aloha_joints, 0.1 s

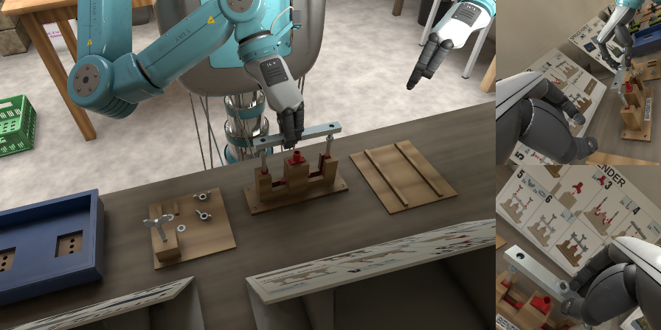R joints 56 16 -64 122 23 -104 72, 427 -7 163, 2 11 -99, 100 7 3, 12, tips 14 32 125, 19 59 126, 3 59 125. L joints 54 83 -57 122 113 -36 -22, 402 235 207, 1 -37 -93, -66 69 -29, 11, tips 15 -29 124, 15 -65 125, 6 -44 74. Torso joints 359. Base. Camera 856 -161 565, -68 12 -72, 24 97 -6
[0.942, 1.456, -1.003, 2.137, 1.976, -0.634, -0.391, 0.11, 0.015, -0.029, 0.124, 0.015, -0.065, 0.125, 0.006, -0.044, 0.074, 0.986, 0.287, -1.115, 2.122, 0.396, -1.820, 1.261, 0.12, 0.014, 0.032, 0.125, 0.019, 0.059, 0.126, 0.003, 0.059, 0.125, 0.359, 0.000, 0.000, 0.000]

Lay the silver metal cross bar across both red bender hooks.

[0.942, 1.457, -1.003, 2.138, 1.976, -0.634, -0.391, 0.11, 0.016, -0.029, 0.124, 0.015, -0.065, 0.125, 0.006, -0.044, 0.074, 0.976, 0.292, -1.122, 2.119, 0.385, -1.807, 1.262, 0.00, 0.018, 0.065, 0.110, 0.020, 0.035, 0.115, 0.004, 0.049, 0.120, 0.359, 0.000, 0.000, 0.000]
